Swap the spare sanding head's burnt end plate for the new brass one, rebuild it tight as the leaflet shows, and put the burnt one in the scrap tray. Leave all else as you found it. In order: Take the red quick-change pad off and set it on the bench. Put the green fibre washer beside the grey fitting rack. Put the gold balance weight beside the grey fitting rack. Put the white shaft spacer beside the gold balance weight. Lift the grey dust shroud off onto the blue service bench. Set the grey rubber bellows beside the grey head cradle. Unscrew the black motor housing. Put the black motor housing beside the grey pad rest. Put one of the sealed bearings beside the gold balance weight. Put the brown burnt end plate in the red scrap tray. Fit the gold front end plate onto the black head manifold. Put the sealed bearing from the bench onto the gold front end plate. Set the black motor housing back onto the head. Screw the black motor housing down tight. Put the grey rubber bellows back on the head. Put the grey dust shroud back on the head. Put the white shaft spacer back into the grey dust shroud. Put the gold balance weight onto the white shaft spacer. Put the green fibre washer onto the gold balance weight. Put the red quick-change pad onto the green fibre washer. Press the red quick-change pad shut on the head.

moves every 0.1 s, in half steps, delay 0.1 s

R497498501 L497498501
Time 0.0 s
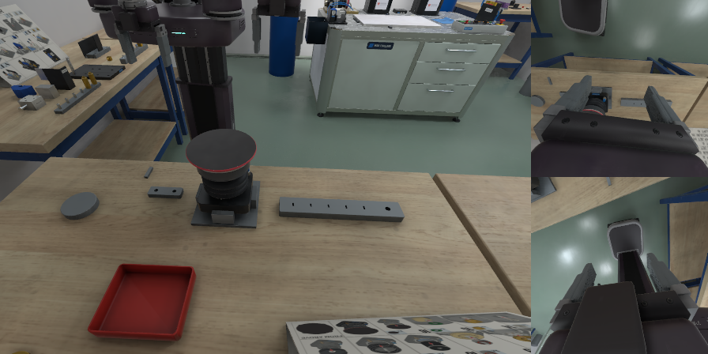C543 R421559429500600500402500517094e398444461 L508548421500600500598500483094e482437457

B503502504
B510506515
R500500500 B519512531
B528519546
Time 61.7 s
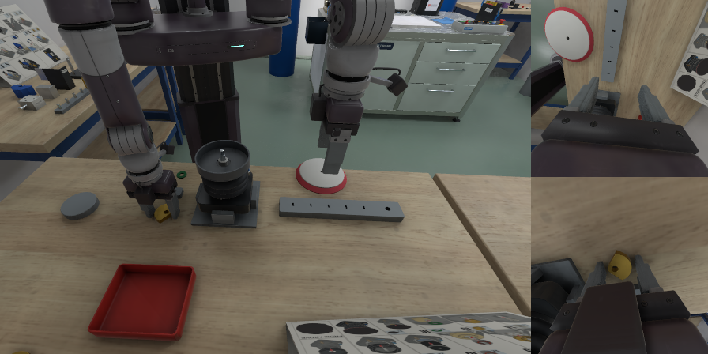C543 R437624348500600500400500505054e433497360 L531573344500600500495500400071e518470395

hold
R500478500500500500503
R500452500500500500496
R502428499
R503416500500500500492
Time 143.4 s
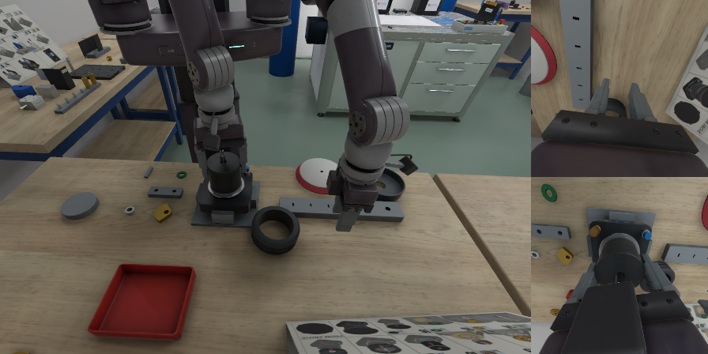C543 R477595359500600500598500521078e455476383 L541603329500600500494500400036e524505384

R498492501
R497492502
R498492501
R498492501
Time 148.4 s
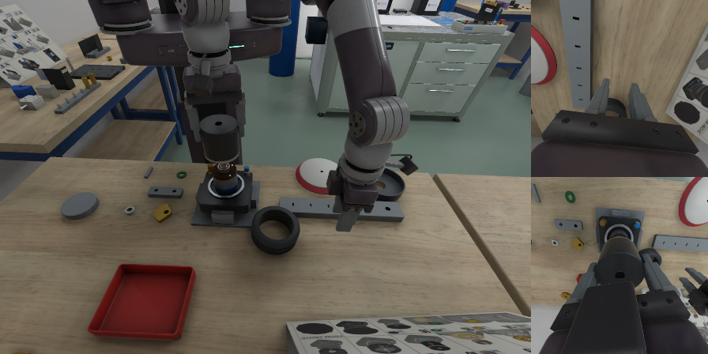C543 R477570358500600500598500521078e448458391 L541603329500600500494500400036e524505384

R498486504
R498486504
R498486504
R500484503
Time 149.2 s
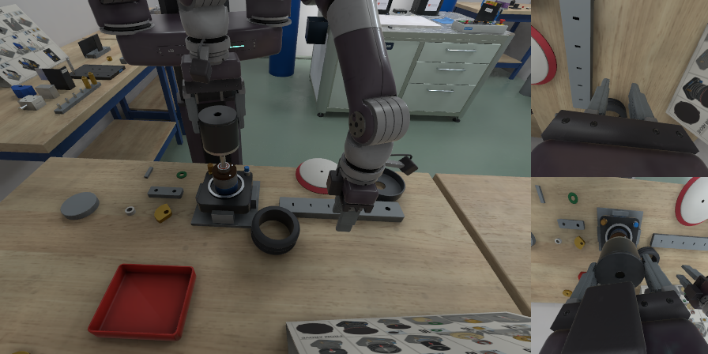C543 R477565359500600500598500521078e446455393 L541603329500600500494500400036e524505384

hold
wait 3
R500496503
hold
hold
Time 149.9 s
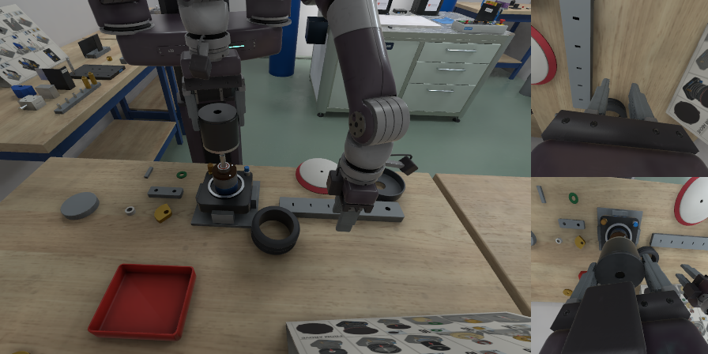C543 R477564359500600500598500521078e446455393 L541603329500600500494500400036e524505384

R498496501
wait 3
R481498495
R459498486
R436502479
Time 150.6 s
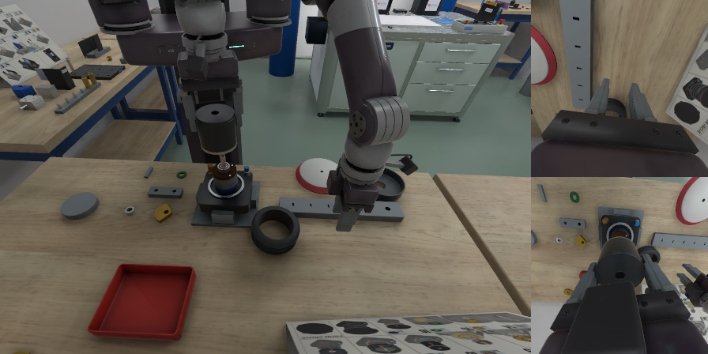C543 R475565358500600500598500521078e445455393 L541603329500600500494500400036e524505384

R420506476
R413506474
R413504474
R418502470
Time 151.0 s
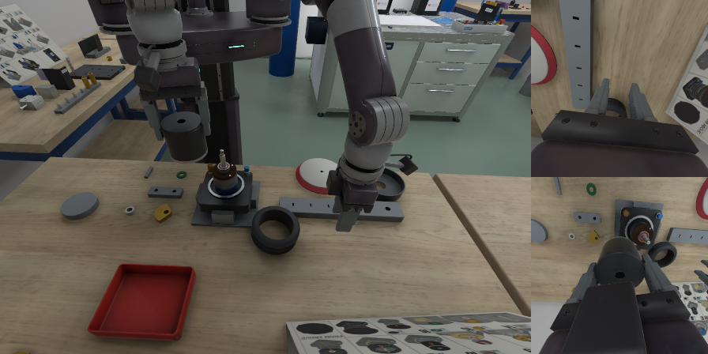C543 R459566352501600500598499521078e438454389 L541603329500600500494500400036e524505384

R419500471
R421496470500500503500
R426492474498502504500
R453494486
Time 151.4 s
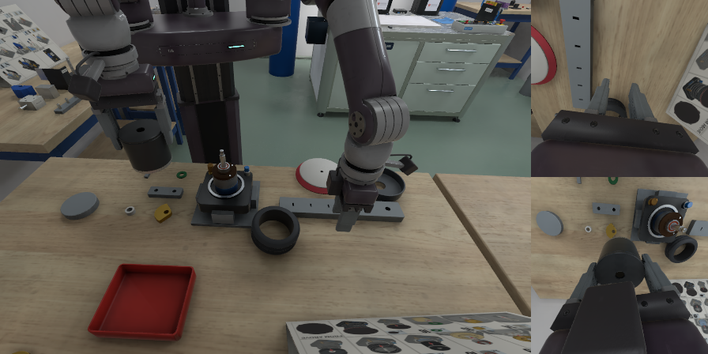C543 R442567345500600500598500521078e429454385 L541603329500600500494500400036e524505384

R482496496498500504500
hold
R502494503
hold
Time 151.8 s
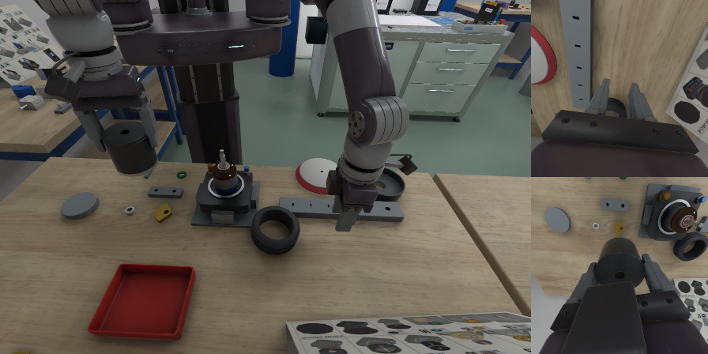C543 R438567344498600499598502521078e426454385 L541602329500600500494500400036e524505384

R500496503
hold
hold
hold
R502496503
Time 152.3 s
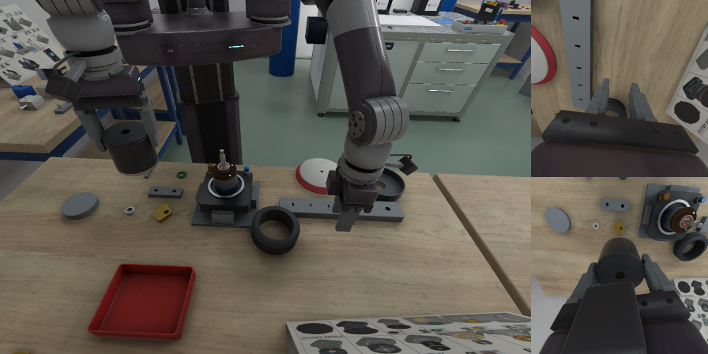C543 R438567344498600499598502521078e427453385 L541602329500600500494500400036e524505384

hold
hold
hold
R488502497500508500500
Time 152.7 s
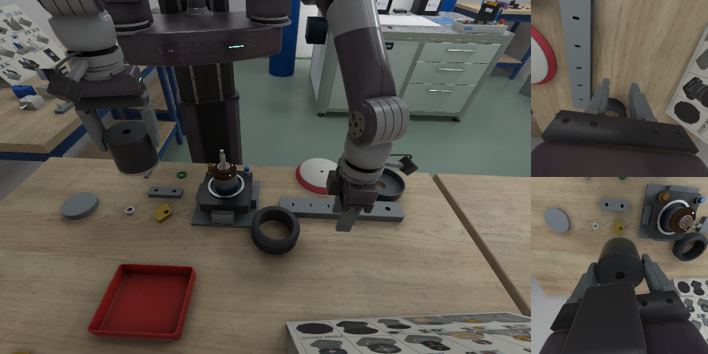C543 R439567344498600499598502521078e427454385 L541603329500600500494500400036e524505384

R474510490500516500500
R461520485500524500500
R454524483499530498500
R448526482499534498500
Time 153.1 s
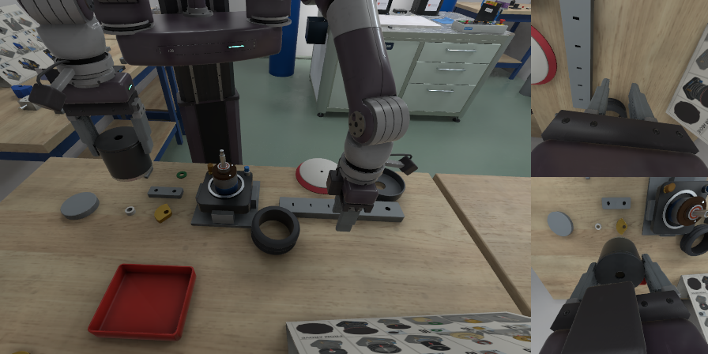C543 R434569341498600500599502510078e425456382 L541602329500600500494500400036e524505384

R445528482500534500500
R444528480500534500500
R444528480500534500500
R445528482497534500500
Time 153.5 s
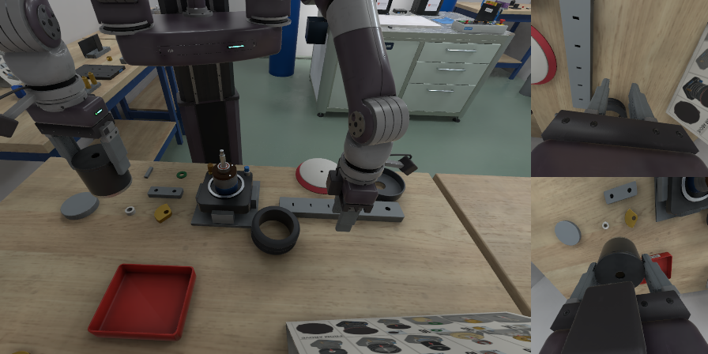C543 R423576337500600501599500485078e418461376 L541602329500600500494500400036e524505384

R446528483497534500500
R452528484498534501500
R458532485500532500500
R460542491500524500500
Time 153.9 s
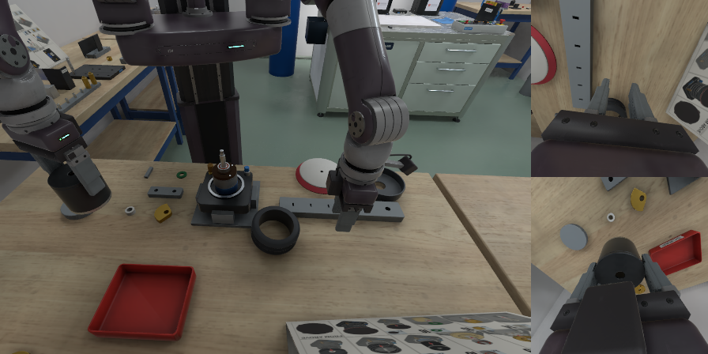C543 R412583333500600500592500461078e412467371 L540602329500600500494500400036e524505384

R462552494498514501500
R471560495498506501500
R479566496
R486564498
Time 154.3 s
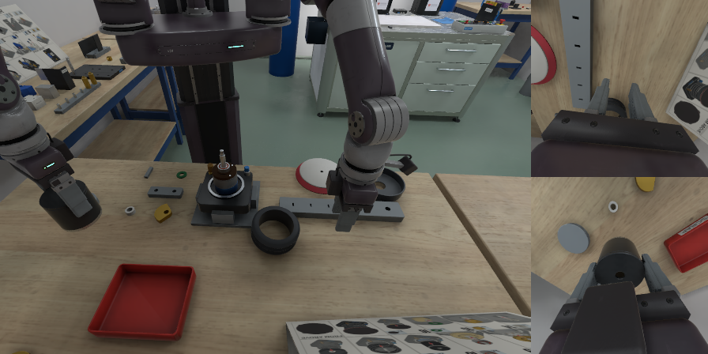C543 R404595331500600501587500450078e406477365 L540602329500600500494500400036e524505384

R488558497
R490544497
R494532499
R497514502
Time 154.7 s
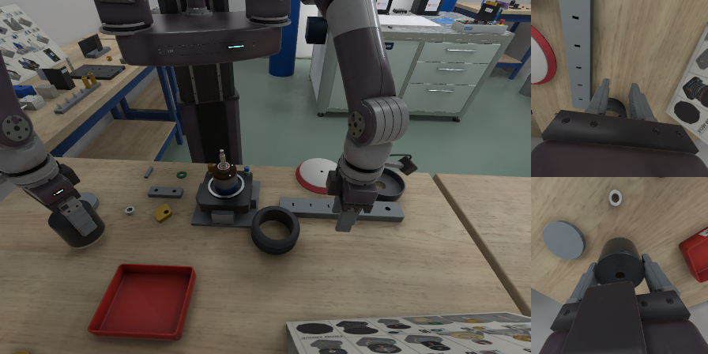C543 R401608329500600501587500450078e404488361 L540602329500600500494500400036e524505384

R500502503
hold
hold
hold
hold
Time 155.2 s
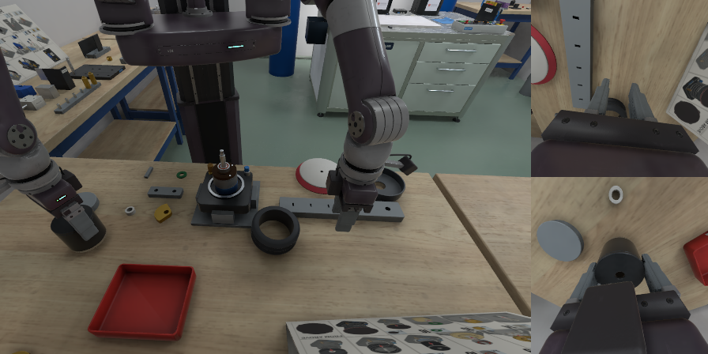C543 R400611329500600500587500450078e404490360 L540602329500600500494500400036e524505384

hold
R502494503
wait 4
R501498502
R501500502
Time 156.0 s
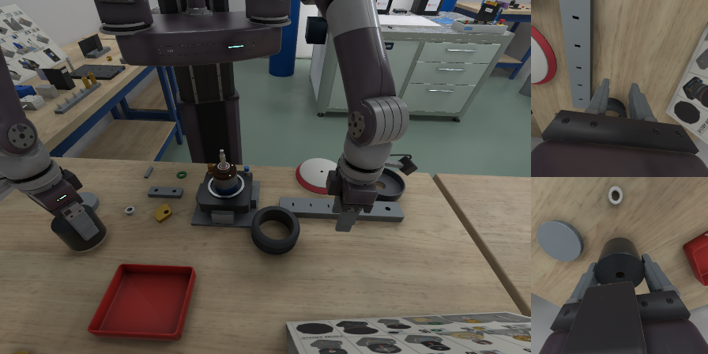C543 R401610329500600500587500450078e404490360 L540602329500600500494500400036e524505384

R501502502
hold
R500500503
R500500503
